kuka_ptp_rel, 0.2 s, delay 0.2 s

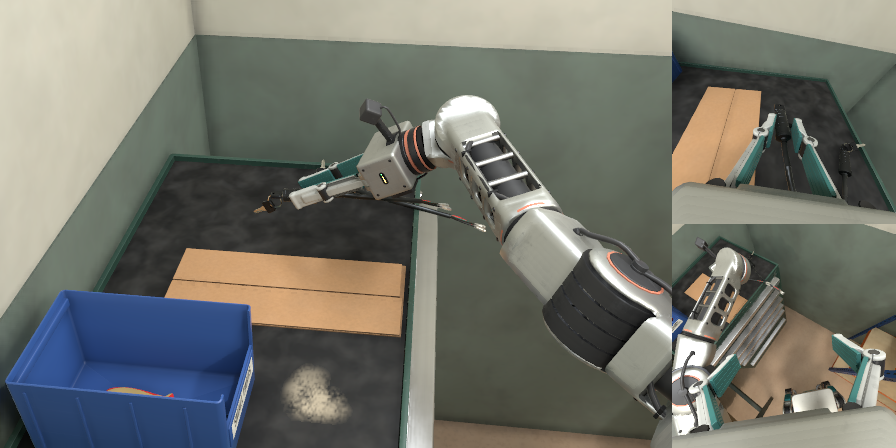R joints 169 -8 -96 68 -97 117 -145, 469 99 329, 56 -4 -83, -2 -100 4, 144. L joints 120 11 -114 42 -141 77 53, 947 331 100, 71 48 -52, 56 -83 0, 28. Torso joints 181. Camera 185 873 732, 63 -49 -60, -62 -79 0

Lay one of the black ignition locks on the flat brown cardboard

R: PTP_REL {A1 0.00, A2 0.06, A3 0.02, A4 0.08, A5 0.00, A6 -0.02, A7 0.04}
L: PTP_REL {A1 0.36, A2 3.91, A3 -0.79, A4 1.56, A5 -0.77, A6 0.03, A7 0.27}
L: GRIP(0.0)
